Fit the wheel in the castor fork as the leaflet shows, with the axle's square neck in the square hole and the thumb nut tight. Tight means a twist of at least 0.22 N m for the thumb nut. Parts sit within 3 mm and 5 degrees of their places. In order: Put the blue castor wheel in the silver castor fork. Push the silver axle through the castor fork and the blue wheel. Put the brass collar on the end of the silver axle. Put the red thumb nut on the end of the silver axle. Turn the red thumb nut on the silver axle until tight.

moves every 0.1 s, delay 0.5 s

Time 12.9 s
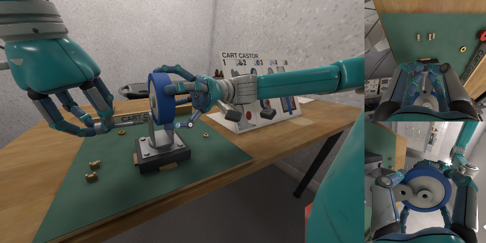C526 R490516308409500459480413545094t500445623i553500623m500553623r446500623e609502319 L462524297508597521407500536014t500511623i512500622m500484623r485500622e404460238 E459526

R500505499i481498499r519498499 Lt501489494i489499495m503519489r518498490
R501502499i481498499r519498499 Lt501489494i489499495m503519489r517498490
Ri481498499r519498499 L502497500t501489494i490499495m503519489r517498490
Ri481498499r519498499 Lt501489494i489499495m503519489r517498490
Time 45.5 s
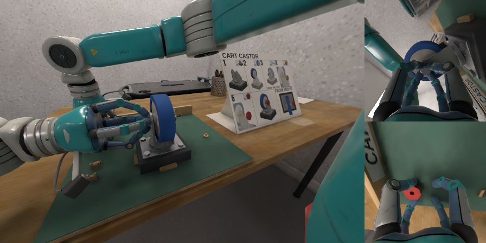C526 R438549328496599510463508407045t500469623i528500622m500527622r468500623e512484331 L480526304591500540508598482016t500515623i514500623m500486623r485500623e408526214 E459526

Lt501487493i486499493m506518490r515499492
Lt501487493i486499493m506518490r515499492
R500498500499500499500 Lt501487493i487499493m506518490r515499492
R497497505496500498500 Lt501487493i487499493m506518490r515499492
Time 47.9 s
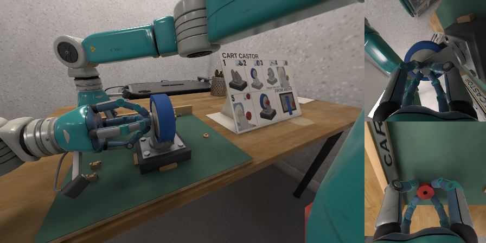C526 R436548334500600500463500407038t500474623i525500623m500526623r475500623e508484328 L480526304591500540508598482016t500515623i514500623m500486623r485500623e408526214 E459526

Rt500517490i474500485m500475486r526500485 Lt501487493i486499493m506518490r515499492
Rt500516491i475500486m500476487r525500486 Lt501487493i487499493m506518490r515499492
Rr524500487 Lt501487493i486499493m506518490r515499492
Rt500515492i476500487 Lt501487493i486499493m506518490r515499492
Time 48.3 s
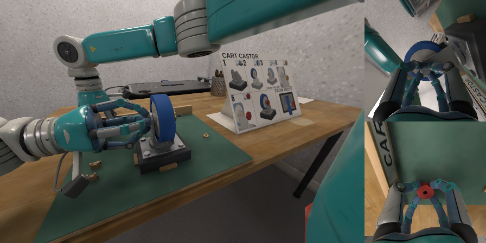C526 R436548334500600500463500407032t500478624i522500624m500524624r477500624e508484328 L480526304591500540508598482016t500515623i514500623m500486623r485500623e408526214 E459526

Lt501487493i486499493m506518490r515499492
Lt501487493i486499493m506518490r515499492
Lt501487493i486499493m506518490r515499492
Lt501487493i486499493m506518490r515499492
R501497499 Lt501487493i486499493m506518490r515499492
R501489499500500501500 Lt501487493i486499493m506518490r515499492
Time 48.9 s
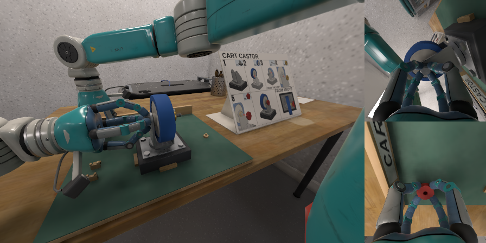C526 R436548334500600500463500407029t500480622i521500623m500522623r479500623e508484328 L480526304591500540508598482016t500515623i514500623m500486623r485500623e408526214 E459526

R504480501500499502500 Lt501487493i486499493m506518490r515499492
R514479504501496507500 Lt501487493i487499493m506518490r515499492
R524482507502494513500 Lt501487493i486499493m506518490r515499492
R530485508502493516500 Lt501487493i486499493m506518490r515499492
R530485507501492517500 Lt501487493i487499493m506518490r515499492
R530485507501491516500 Lt501487493i487499493m506518490r515499492
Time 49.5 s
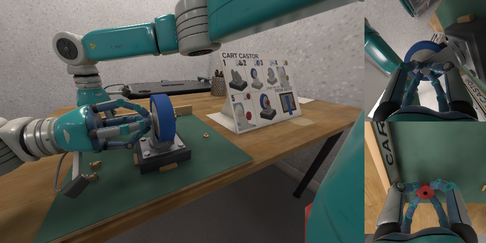C526 R436545334499600500464499407029t500480622i521500623m500522623r479500623e508483329 L480526304591500540508598482016t500515623i514500623m500486623r485500623e408526214 E459526

R531485508502491516500 Lt501487493i486499493m506518490r515499492
R531486507502491517500 Lt501487493i486499493m506518490r515499492
R531487506502491517500 Lt501487493i486499493m506518490r515499492
R530488504501492516500 Lt501487493i486499493m506518490r515499492
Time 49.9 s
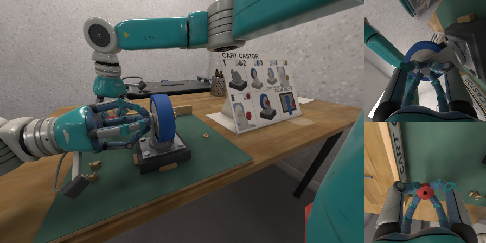C526 R446538337479598502473496404029t500480622i521500623m500522623r479500623e526480339 L479526304591500540508598482016t500515623i514500623m500486623r485500623e408526214 E459526

R529489502501492516500 Lt501487493i486499493m506518490r515499492
R528491500502491517500 Lt501487493i486499493m506518490r515499492
R528491498502491517500 Lt501487493i486499493m506518490r515499492
R527492496501491517500 Lt501487493i486499493m506518490r515499492
